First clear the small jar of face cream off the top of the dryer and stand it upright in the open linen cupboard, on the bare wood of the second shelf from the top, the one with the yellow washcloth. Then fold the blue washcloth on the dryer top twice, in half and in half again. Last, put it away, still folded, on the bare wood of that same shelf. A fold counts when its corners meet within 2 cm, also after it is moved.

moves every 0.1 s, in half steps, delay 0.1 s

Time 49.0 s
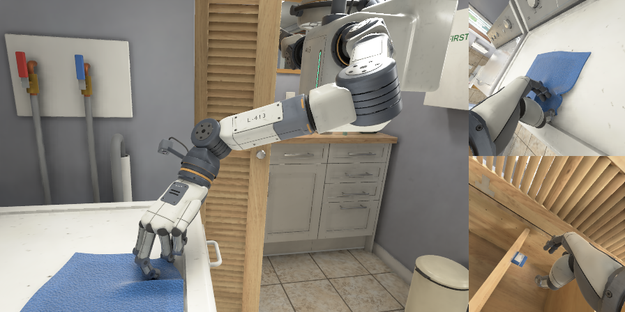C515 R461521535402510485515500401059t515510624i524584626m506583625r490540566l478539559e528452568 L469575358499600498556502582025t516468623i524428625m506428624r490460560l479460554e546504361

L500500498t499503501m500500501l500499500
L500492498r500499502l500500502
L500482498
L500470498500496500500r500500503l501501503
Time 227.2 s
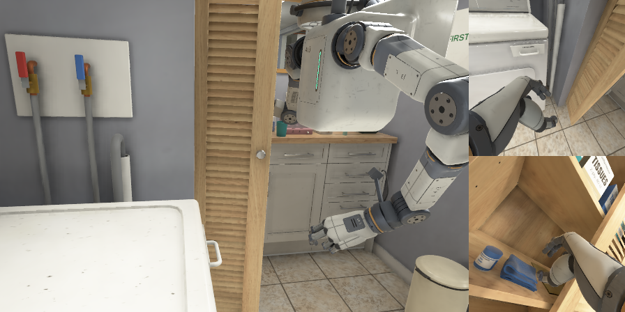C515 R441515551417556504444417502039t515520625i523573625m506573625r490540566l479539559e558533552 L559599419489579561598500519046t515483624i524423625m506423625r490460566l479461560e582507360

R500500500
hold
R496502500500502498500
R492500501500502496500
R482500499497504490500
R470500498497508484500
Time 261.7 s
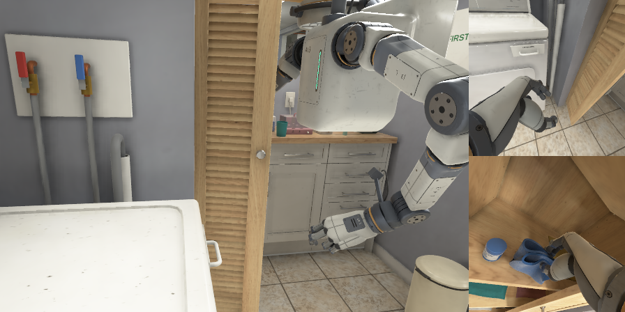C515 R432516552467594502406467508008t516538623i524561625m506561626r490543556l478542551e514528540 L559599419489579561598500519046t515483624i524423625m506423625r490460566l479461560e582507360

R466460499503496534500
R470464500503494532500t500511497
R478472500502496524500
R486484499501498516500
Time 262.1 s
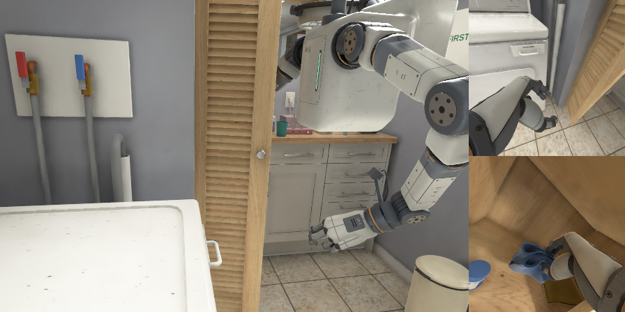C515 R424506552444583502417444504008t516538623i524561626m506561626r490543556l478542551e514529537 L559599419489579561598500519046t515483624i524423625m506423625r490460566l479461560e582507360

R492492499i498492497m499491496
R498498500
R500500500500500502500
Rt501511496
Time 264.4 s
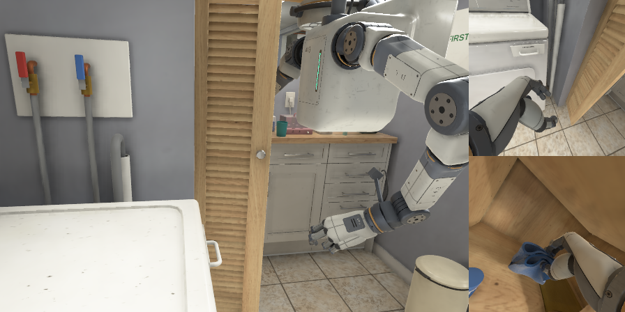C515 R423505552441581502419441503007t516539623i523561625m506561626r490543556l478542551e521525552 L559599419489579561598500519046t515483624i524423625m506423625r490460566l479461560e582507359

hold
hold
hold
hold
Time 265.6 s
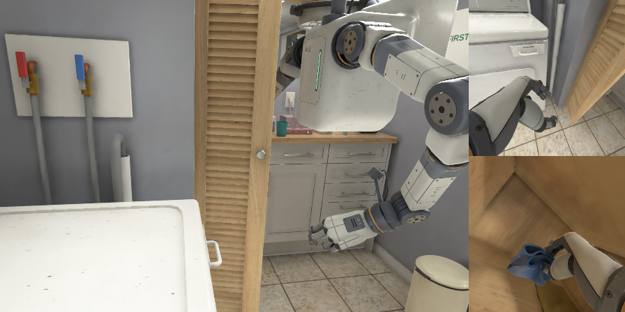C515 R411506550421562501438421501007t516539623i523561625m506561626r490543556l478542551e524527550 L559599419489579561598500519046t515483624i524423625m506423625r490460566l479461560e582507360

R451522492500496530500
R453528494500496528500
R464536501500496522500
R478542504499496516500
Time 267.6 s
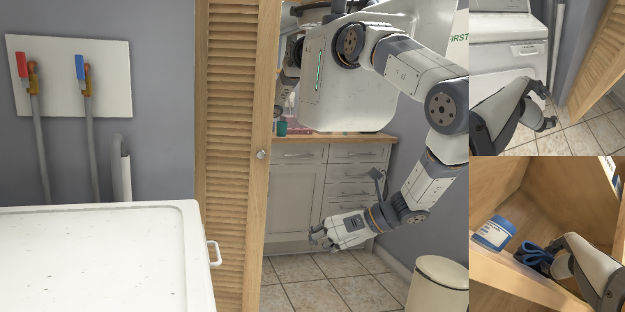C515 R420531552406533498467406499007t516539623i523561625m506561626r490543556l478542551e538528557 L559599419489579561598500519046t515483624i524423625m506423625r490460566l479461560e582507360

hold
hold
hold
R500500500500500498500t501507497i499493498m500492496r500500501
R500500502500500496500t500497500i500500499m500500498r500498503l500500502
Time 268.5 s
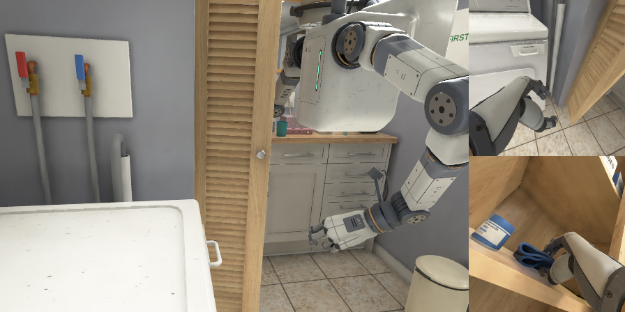C515 R421531553407536498464407499028t515527624i523570625m506569625r490541562l479539556e540528558 L559599419489579561598500519046t515483624i524423625m506423625r490460566l479461560e582507360

R500498500t500493501r500500502l500500502
R500500500500502496500r500500502
R502498500t500495500r500500502l500500502
R506498500500502498500r500500502
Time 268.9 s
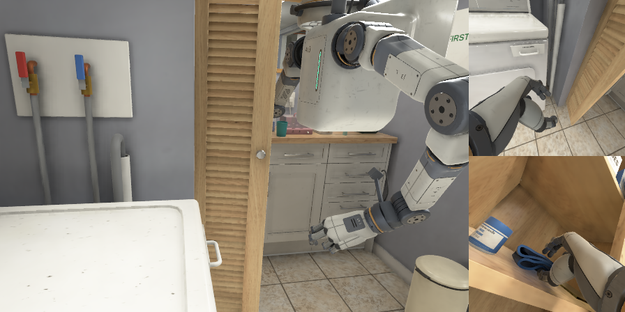C515 R421530553408540498460408500036t515522624i523573625m506573625r490541564l478539558e541528558 L559599419489579561598500519046t515483624i524423625m506423625r490460566l479461560e582507360

R516498501
R528498500500502498500l501500501
R540498499
R546496498500502500500
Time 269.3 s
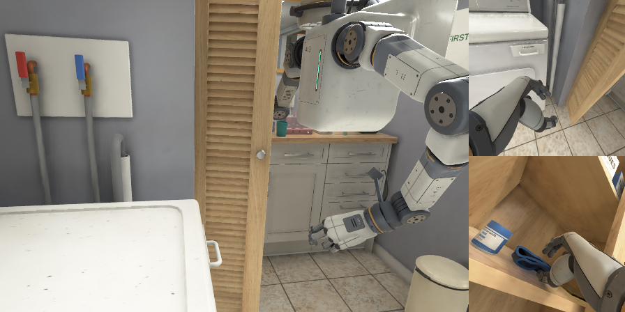C515 R425530553409541499459409500038t515520624i523573625m506573625r490541565l479539559e545530557 L559599419489579561598500519046t515483624i524423625m506423625r490460566l479461560e582507360

R540490499502502496500
R532482497501504492500t501501500
R518468499501506486500t500503500
R506458500500506478500e478552424
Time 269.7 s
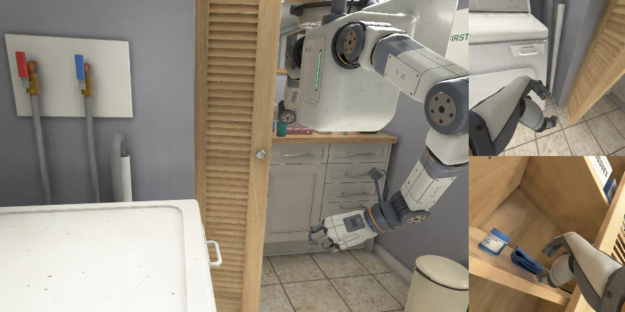C515 R433527553411545502455411501039t515518624i523573625m506573625r490541566l479539560e554533553 L559599419489579561598500519046t515483624i524423625m506423625r490460566l479461560e582507360

R496456500502508474500e448546422
R486464501502508474500t500501500e433524445
R472476506502510474500e426504474
R463482509504510474500e423490488
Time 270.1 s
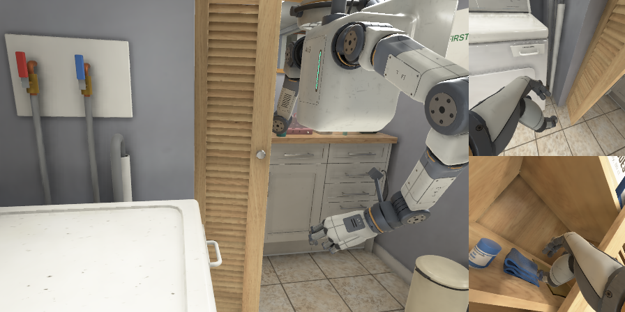C515 R432519554421561507439420502037t515521624i523573625m506573625r490541566l479539560e545541539 L559599419489579561598500519046t515483624i524423625m506423625r490460566l479461560e582507359

R457488510504510474500e422480498
R453488510504510476500
R453490510504510476500
R455490510504510476500
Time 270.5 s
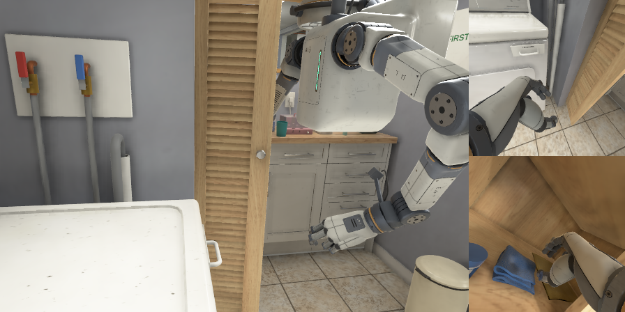C515 R423517556435574515426434506037t515521624i523573625m506573625r490541566l479539560e528538538 L559599419489579561598500519046t515483624i524423625m506423625r490460566l479461560e582507359

R453490510504510476500
R453490510504510478500
R455488510504510478500
R461490509504508478500
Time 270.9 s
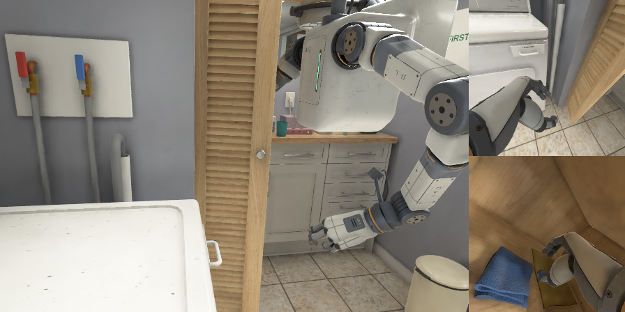C515 R413515559451585521415448510037t515521624i523573625m506573625r490541566l479539560e513528538 L559599419488579561598500519046t515483624i524423625m506423625r490460566l479461560e582507359

R470492506503506484500
R480496504501504492500
R490498501502502496500
hold
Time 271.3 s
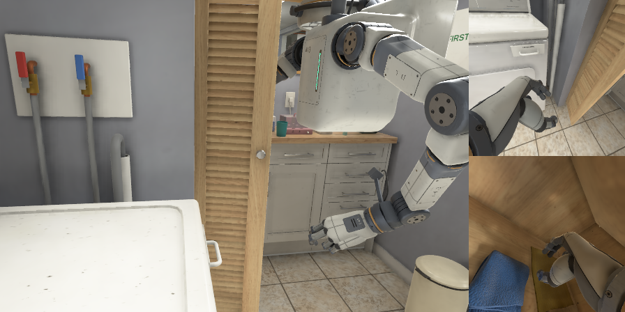C515 R408514560462589525410458513037t515521624i523573625m506573625r490541566l479539560e503519538 L559599419489579561598500519046t515483624i524423625m506423625r490460566l479461560e582507359

hold
hold
R506500500498498504500
R512500497499498510500
R524500494497496516500
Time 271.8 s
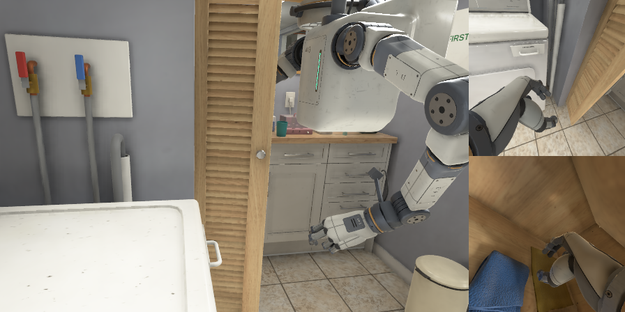C515 R408514560461589524411457513037t515521624i523573625m506573625r490541566l479539560e504520538 L559599419489579561598500519046t515483624i524423625m506423625r490460566l479461560e582507359

R533500491498494524500
R541500489496492530500
R547502488497490532500
R549502488497488534500
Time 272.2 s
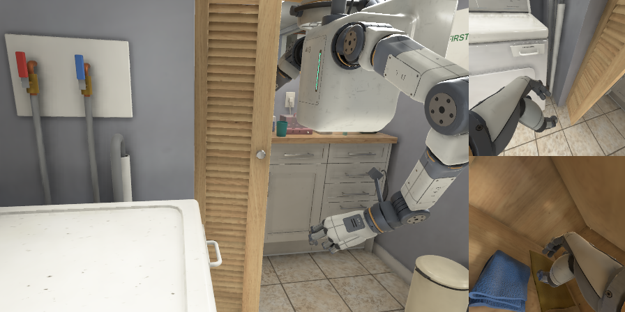C515 R414513558445581521419442510037t515521624i523573625m506573625r490541566l479539560e514529538 L559599419489579561598500519046t515483624i524423625m506423625r490460566l479461560e582507359

R547502490497488534500
R543504490497488534500
R540506493497488532500
R536510493497486532500
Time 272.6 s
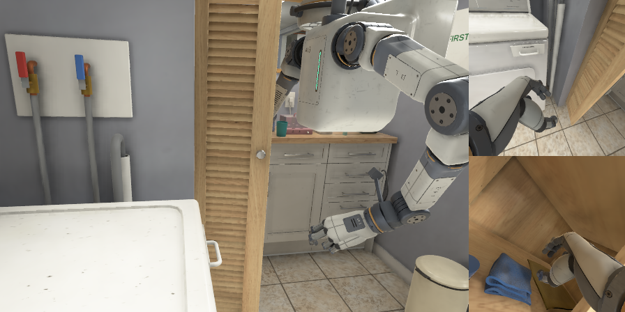C515 R424513555424564514436423505037t515521624i523573625m506573625r490541566l479539560e531539538 L559599419489579561598500519046t515483624i524423625m506423625r490460566l479461560e582507359

R534510495497484532500
R530508498496486530500
R524508498498488526500
R516506499497490518500
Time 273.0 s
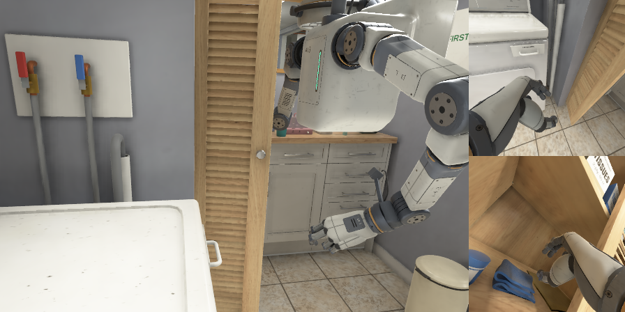C515 R432514554409542503458409501037t515521624i523573625m506573625r490541566l479539560e551535550 L559599419489579561598500519046t515483624i524423625m506423625r490460566l479461560e582507359

R510504499499494510500
R504502500498498506500
hold
R500500500500500500500
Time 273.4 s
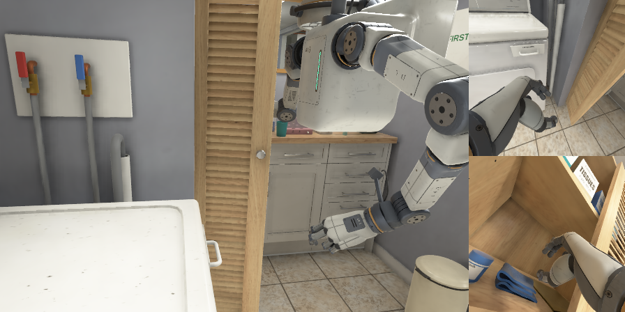C515 R433515553407535499465407501037t515521624i523573625m506573625r490541566l479539560e553531556 L559599419489579561598500519046t515483624i524423625m506423625r490460566l479461560e582507359

hold
R498498500
R491498493502498494500
R481498483501494488500
R466496471500490478500
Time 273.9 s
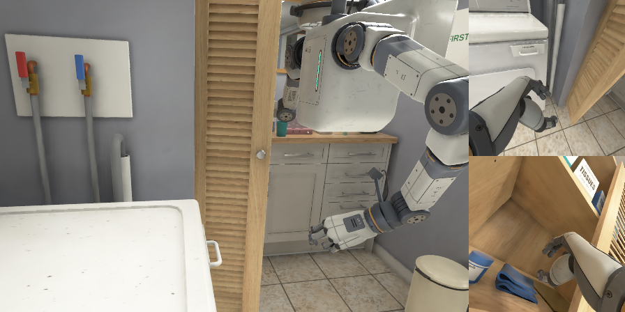C515 R432515552408538498462408500037t515521624i523573625m506573625r490541566l479539560e551532555 L559599419489579561598500519046t515483624i524423625m506423625r490460566l479461560e582507359

R453498462500486470500e434514475
R446496456499486466500e422504478
R446496454501486466500e419486492
R448498456501486466500e420472500
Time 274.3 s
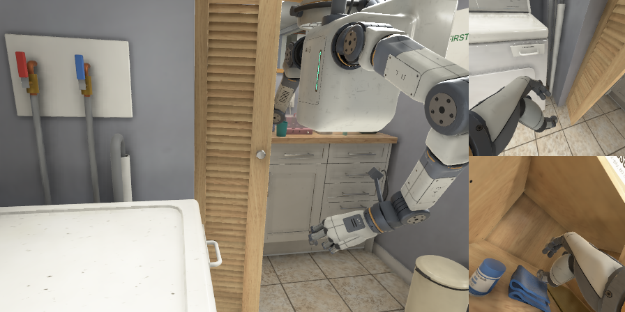C515 R424515544417555490445417496037t515521624i523573625m506573625r490541566l479539560e539533551 L559599419489579561598500519046t515483624i524423625m506423625r490460566l479461560e582507359

R451506460501488466500
R459516465503490466500
R468526471505492467500
R476532478504496474500
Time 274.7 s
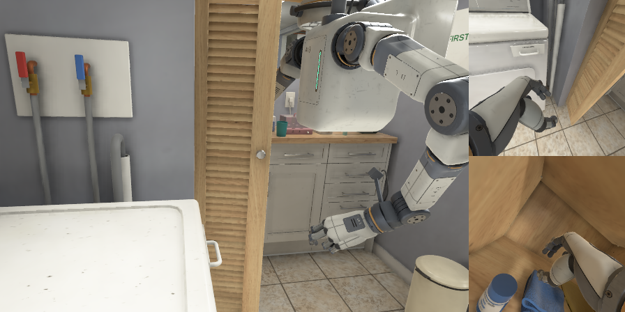C515 R414517535435575484426434488037t515521624i523573625m506573625r490541566l479539560e523526551 L559599419489579561598500519046t515483624i524423625m506423625r490460566l479461560e582507359

R483534483503498482500
R491534491501498490500
R498530500
R502522506
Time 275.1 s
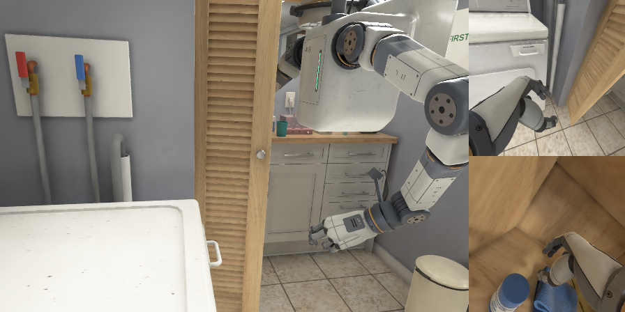C515 R410524532448584485417446485037t515521624i523573625m506573625r490541566l479539560e517523549 L559599419489579561598500519046t515483624i524423625m506423625r490460566l479461560e582507360

R503512508
R503506510
R503502512
R503500512
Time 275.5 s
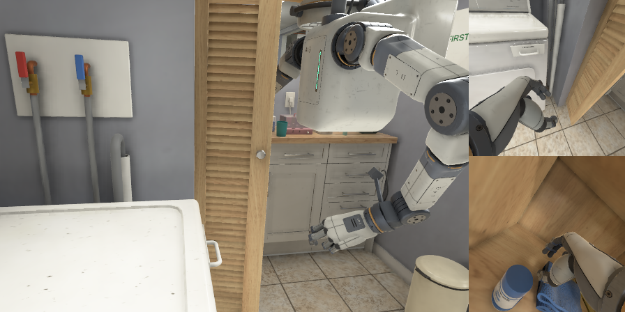C515 R410528533448584485417446485037t515521624i523573625m506573625r490541566l479539560e518524550 L559599419489579561598500519046t515483624i524423625m506423625r490460566l479461560e582507359

R503500512
R503500510
R503500510
hold
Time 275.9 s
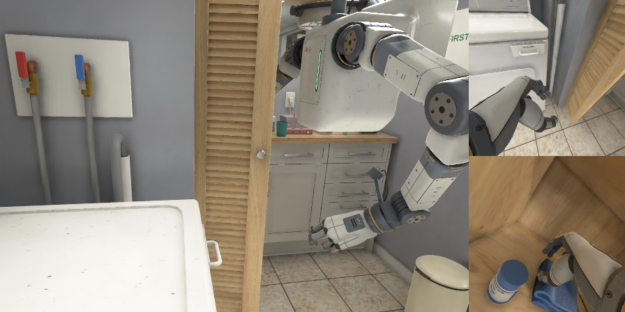C515 R411528535448584485418446485037t515521624i523573625m506573625r490541566l479539560e519524551 L559599419489579561598500519046t515483624i524423625m506423625r490460566l479461560e582507359

R500498502
R500494496
R499488490
R499478490
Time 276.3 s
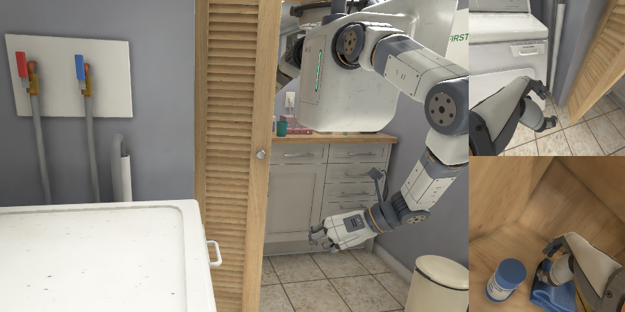C515 R411527536448584485417446485037t515521624i523573625m506573625r490541566l479539560e519524551 L559599419489579561598500519046t515483624i524423625m506423625r490460566l479461560e582507359

R498468494
R496462504502502500500
R497462516504508498500
R496472528508514495500
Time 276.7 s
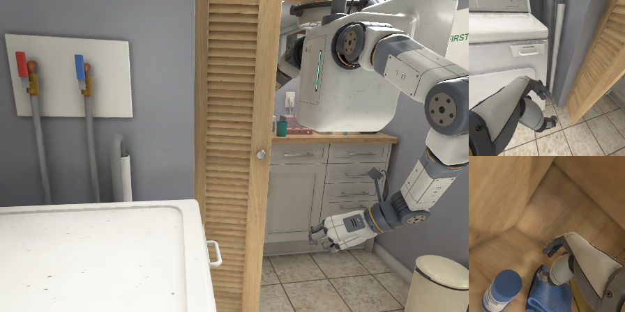C515 R411521535448584485417446485037t515521624i523573625m506573625r490541566l479539560e517522552 L559599419489579561598500519046t515483624i524423625m506423625r490460566l479461560e582507359

R495482537511520493500
R494488545513524493500
R492490547511526493500
R492492547511526493500
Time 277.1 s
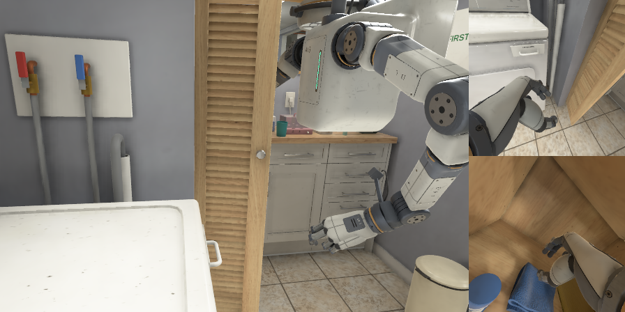C515 R410516543450587499413450493037t515521624i523573625m506573625r490541566l479539560e514518552 L559599419489579561598500519046t515483624i524423625m506423625r490460566l479461560e582507359

R492490547513526493500
R494490545513526493500
R493490543513524493500
R495494535510518495500
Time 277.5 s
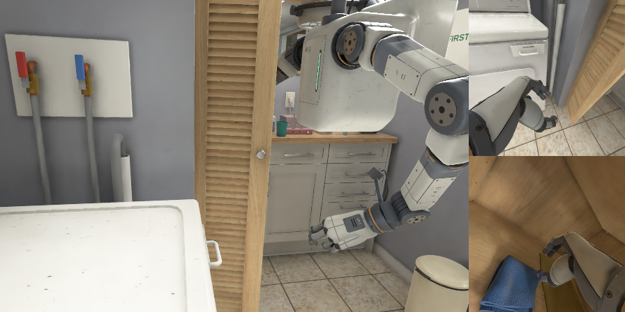C515 R408515554457589516411455506037t515521624i523573625m506573625r490541566l479539560e510515551 L559599419489579561598500519046t515483624i524423625m506423625r490460566l479461560e582507359

R496496524508512495500
R497498510504506498500
hold
hold
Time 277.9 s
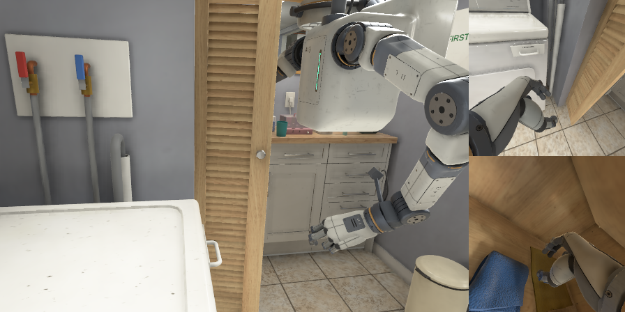C515 R408514560462589525410458513037t515521624i523573625m506573625r490541566l479539560e507513550 L559599419489579561598500519046t515483624i524423625m506423625r490460566l479461560e582507359

hold
R496506500500502500500
R488516503498504500500
R478526504498504500500
R472534504496506502500
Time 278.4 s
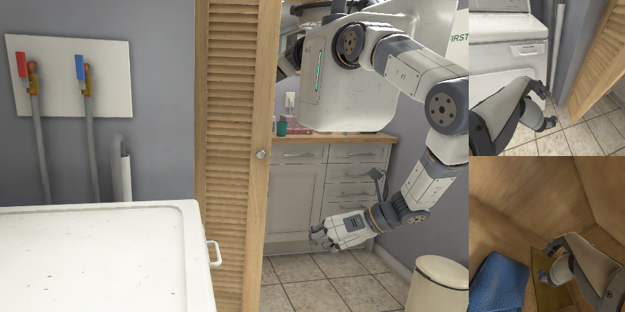C515 R406515560462589525410458514037t515521624i523573625m506573625r490541566l479539560e507513549 L559599419489579561598500519046t515483624i524423625m506423625r490460566l479461560e582507359

R472536506496506502500
R478536504498504500500
R488532503
R496528500
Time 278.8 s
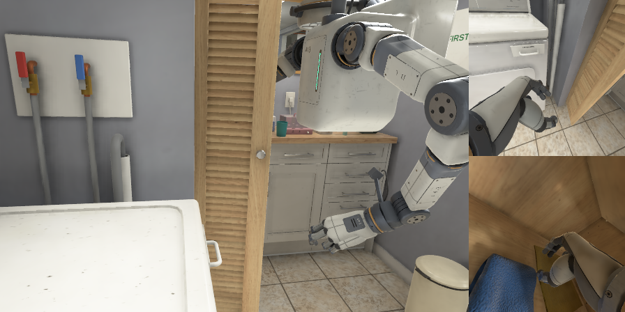C515 R401523561463590524411458519037t515521624i523573625m506573625r490541566l479539560e504514546 L559599419489579561598500519046t515483624i524423625m506423625r490460566l479461560e582507359

R504522500
R508514499
R510508499
R512504497
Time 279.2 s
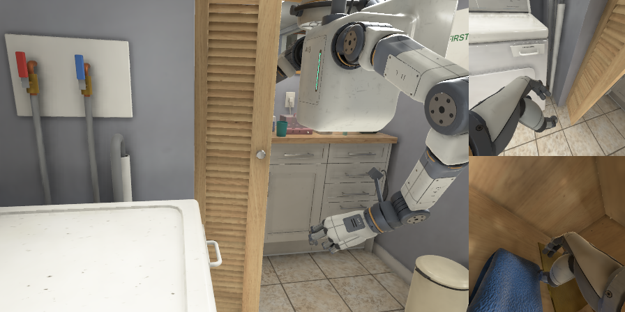C515 R401528561463589524411458519036t515521624i523573625m506573625r490541566l479539560e505516545 L559599419489579561598500519046t515483624i524423625m506423625r490460566l479461560e582507359

R514502497
R514500497
R512500497
R512500497
